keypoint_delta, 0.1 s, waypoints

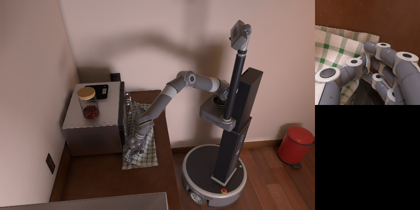R -185 1176 930, -38 92 -10, -88 -39 -28, 0, tips 0 -9 175, 30 2 178, 0 12 180, -30 0 177. Camera 2166, -1 64 77, 100 1 0

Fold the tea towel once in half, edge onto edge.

R485519495502499494505500489t500505498i500500499m500490496r500500499
